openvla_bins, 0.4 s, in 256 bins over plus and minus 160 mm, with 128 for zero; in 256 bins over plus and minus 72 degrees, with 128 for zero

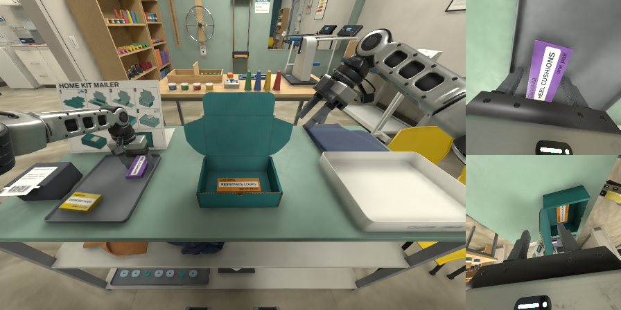R 224 -111 479, -52 65 55, 0 65 -76, 55. L -372 38 620, 0 76 65, -100 6 -7, 78. Base. Head 0 40. Camera 448, 0 -77 -64

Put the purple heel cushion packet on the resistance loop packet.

128 128 128 128 128 128 127 128 128 128 128 128 128 104 128 128 128 128 128
